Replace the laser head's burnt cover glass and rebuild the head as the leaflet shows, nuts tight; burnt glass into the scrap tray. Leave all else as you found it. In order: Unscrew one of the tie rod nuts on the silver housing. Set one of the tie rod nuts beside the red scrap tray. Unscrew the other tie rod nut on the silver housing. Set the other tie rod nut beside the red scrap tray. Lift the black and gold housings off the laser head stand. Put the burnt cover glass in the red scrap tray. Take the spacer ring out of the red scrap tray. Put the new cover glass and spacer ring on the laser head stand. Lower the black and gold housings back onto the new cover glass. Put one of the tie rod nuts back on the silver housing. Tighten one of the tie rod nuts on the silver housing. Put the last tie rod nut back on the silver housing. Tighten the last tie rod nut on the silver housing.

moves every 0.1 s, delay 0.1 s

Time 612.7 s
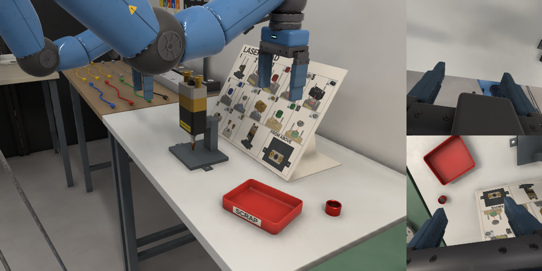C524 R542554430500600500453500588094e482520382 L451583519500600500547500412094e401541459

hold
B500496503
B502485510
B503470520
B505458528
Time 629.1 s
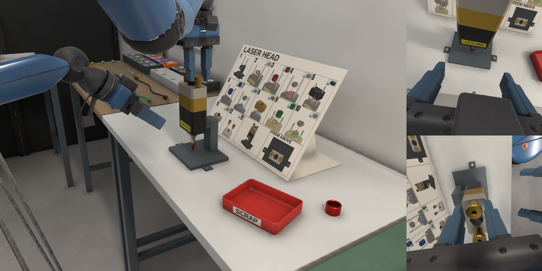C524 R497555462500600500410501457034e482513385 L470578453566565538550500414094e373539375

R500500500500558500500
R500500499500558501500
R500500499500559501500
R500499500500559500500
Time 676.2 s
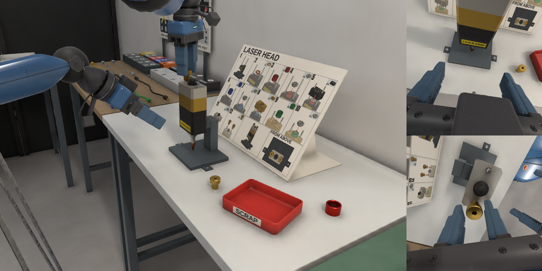C524 R489555475500600501442501419034e479498396 L470578453566565538550500414094e373539375

R500499500500558500500
R500500500500554501482
R500500500500533501500
R500500499500511500500
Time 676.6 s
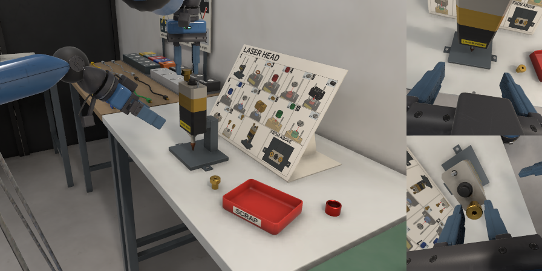C524 R490555476500600500401500487034e479498396 L470578453566565538550500414094e373539375

hold
hold
hold
R500500500500496500500
R500500500500475500500
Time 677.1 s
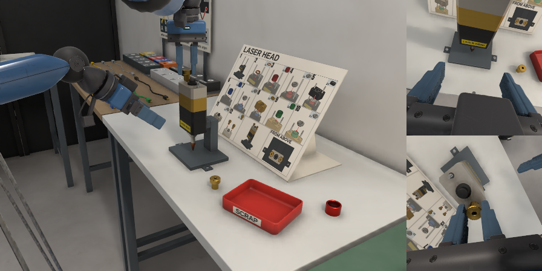C524 R489555476500600500400500490025e479499396 L470578453566565538550500414094e373539375

R500499500500453500500
R500499500500444500500
R500499500500442500500
R500499500500442500500
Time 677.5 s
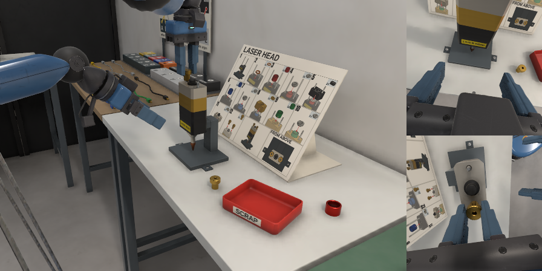C524 R489555475500600500423500436025e479498396 L470578453566565538550500414094e373539375

R500499500500442500500
R500499500500442500500
R500499500500441500500
R500498500500441500500
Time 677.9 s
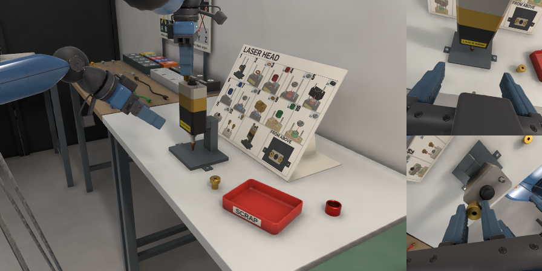C524 R489555475500600500502500400025e479498396 L470578453566565538550500414094e373539375

R500497500500442500500
R500496499500442500500
R499496499500446500500
R499498500500467500500
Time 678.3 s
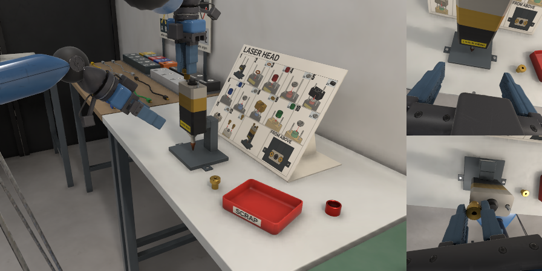C524 R490554475500600500580500440025e479498396 L470578453566565538550500414094e373539375

R500499500501489500500
hold
hold
R500492500
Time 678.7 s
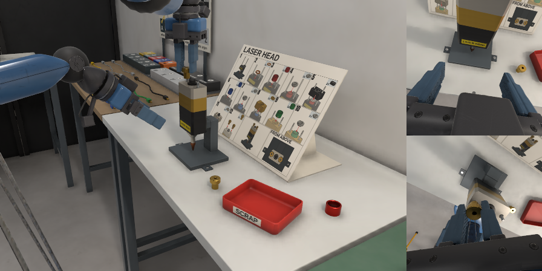C524 R489554475500600500594500466025e479499396 L470578453566565538550500414094e373539375

R502486498500503500500
R508488492499514500500
R516495484499527500500
R524499477500541500500
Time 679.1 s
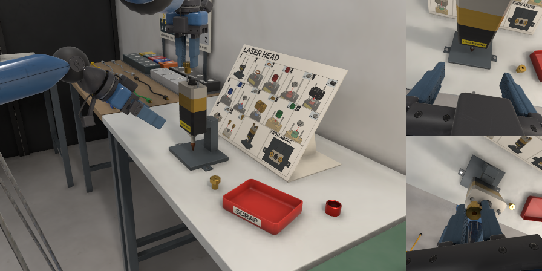C524 R491550474500600500590500457025e479500395 L470578453566565538550500414094e373539375

R529502471500550500500
R531503470500553500500
R529506471500554500500
R523516474499555500500
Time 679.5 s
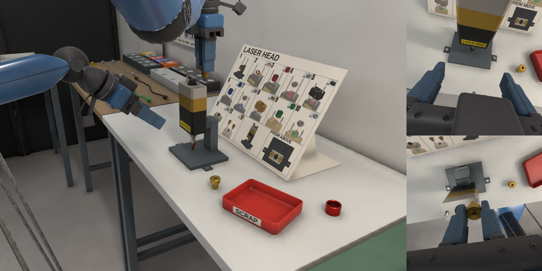C524 R503550462500600501539501408025e485511387 L470578453566565538550500414094e373539375

R517527477499555500500
R512534481500554500500
R510538482500554500500
R509539482500554500500
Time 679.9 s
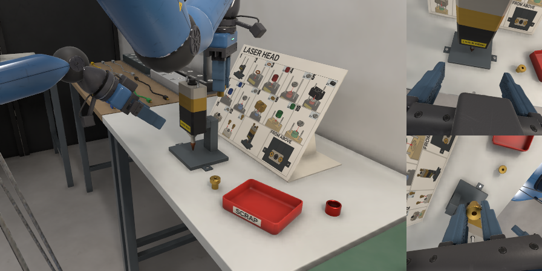C524 R512561452500600500457500410025e488519378 L470578453566565538550500414094e373539375

R510539481500555500500
R510538482500555500500
R509539482500554500500 L501500500501500499500
R509540483500552500500 L505500503502500496500
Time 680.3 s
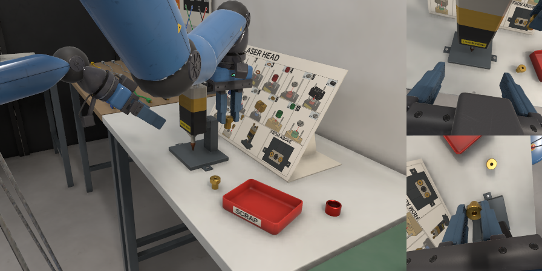C524 R516579444500600500404500472025e488526370 L470578453566565538550500414094e373539375

R508542486500546500500 L510501508504501493500
R505544491500529500500 L518501514506501489500
R502544496500513499500 L524501518508500485500
R501534500 L520501515507499487500
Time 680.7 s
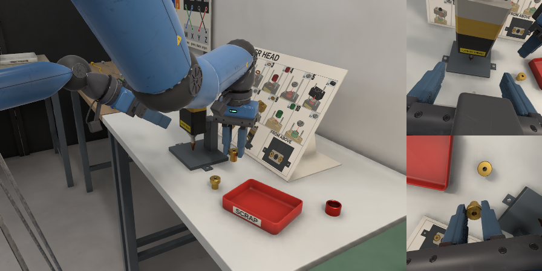C524 R520598438500600500407500536025e489529365 L475578456573555541549500413094e375540376

R500521501501501500517 L512500511505499491500
R499509500 L505499505
L500499501501500499500
R499500499
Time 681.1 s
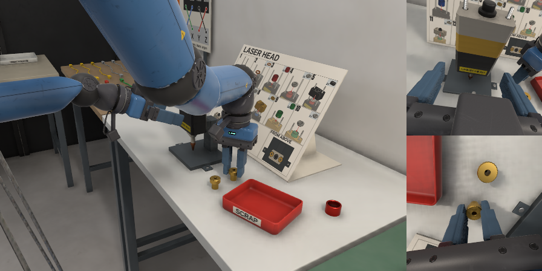C524 R520609438500600500408500540025e490527367 L481579462579541546550500414094e378541379

hold
hold
hold
hold
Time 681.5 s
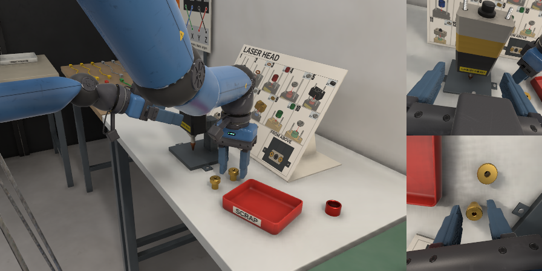C524 R520609438500600500408500540042e490528367 L481578462579541546550500414094e378541379

hold
R500491500 L506501502
R500481500499501500500 L513503506
R500470499497506501500 L519504510
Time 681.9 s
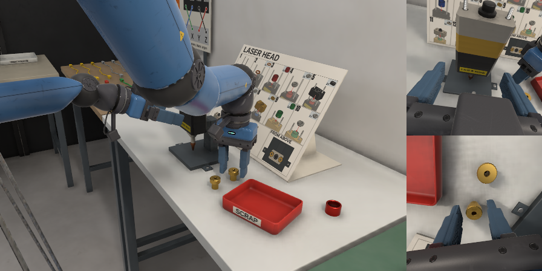C524 R520607438500600500408500540042e489528367 L482579462579541546550500414094e379542380

R499464498494515503506 L523505512
R496471496490527507500 L523504512
R493480495488537511500 L520503511
R492484495488541514500 L518501510
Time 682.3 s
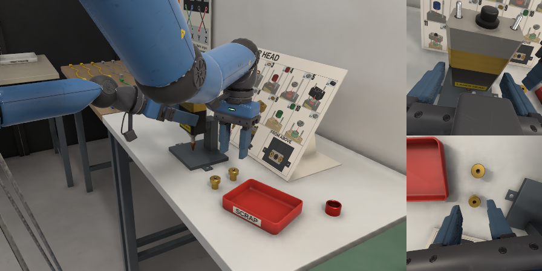C524 R519594437494599492420500560046e491526369 L491581467579541546550500414094e386544388

R492485496490542516500 L516500509
R491485497492542517500 L514500507
R491485499495542518500 L512499506500500500481
R492486501499541519500 L506499503
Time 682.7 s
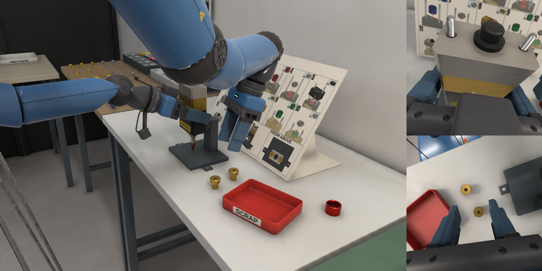C524 R515587435464593490472500596048e498521371 L499581472579541546550500414094e392545394

R493486502501541519500
R494485503504542518500 L499500499
R495485503507542517500
R496485503510541516500
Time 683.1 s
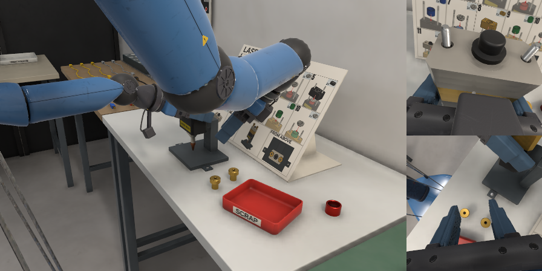C524 R512581436443579522536500593048e499530359 L500581473579541546550500414084e393546395

R498485504512540513500
R499487503511532509500
R500491502508522506500
R501496501505512503500
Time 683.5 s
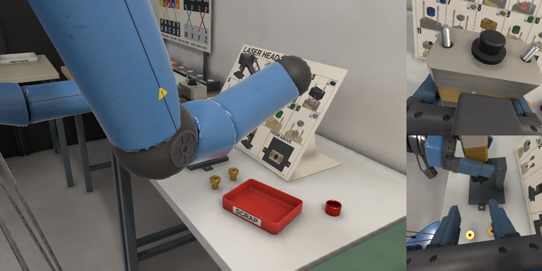C524 R511575438453561564581500559048e487541339 L500581473579541546550500414084e393546395

hold
hold
hold
hold
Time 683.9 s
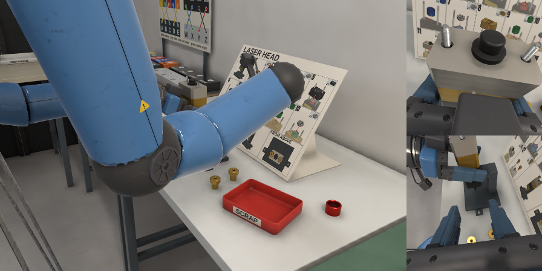C524 R511574438459557571586500550048e484543335 L500581473579541546550500414084e393546395

hold
R499500500
hold
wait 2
L499493499
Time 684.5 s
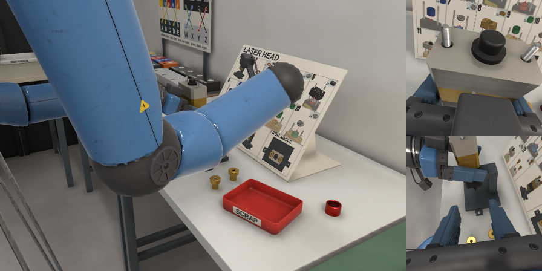C524 R511574438459557571586500550048e484543335 L500581473579541546550500414084e393546395

L499484499
L499470499
L499462499
L499458499
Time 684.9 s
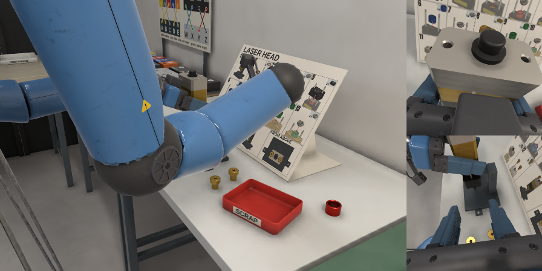C524 R512574438459557571586500550048e484543335 L500574473579541546550500414084e392546394

L499459499
L499461499
R498499500 L499463499
R495500505 L497470503
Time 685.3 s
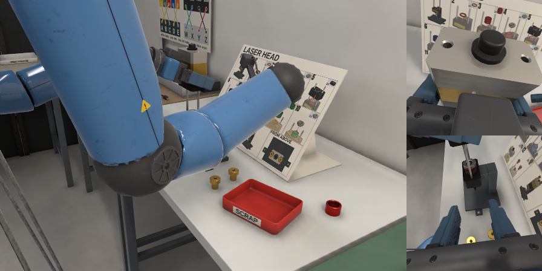C524 R511574438459557571586500550048e484543335 L500557473579541546550500414084e393546395

R492501512 L493478511
R488503520 L486488523
R485504527 L481495534
R483504529 L478499538
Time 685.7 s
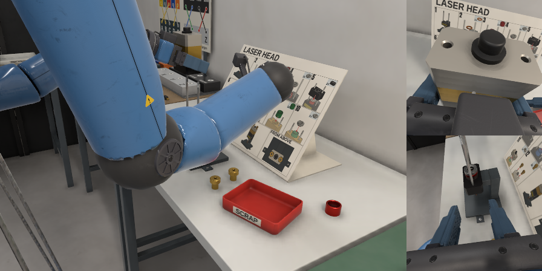C524 R507575445459557571586500551048e484542338 L496550480579541546550500413084e396546396

R483504528500500500500 L478498537
R486503522 L482498528
R491501514 L488497519
R495500506 L493497508
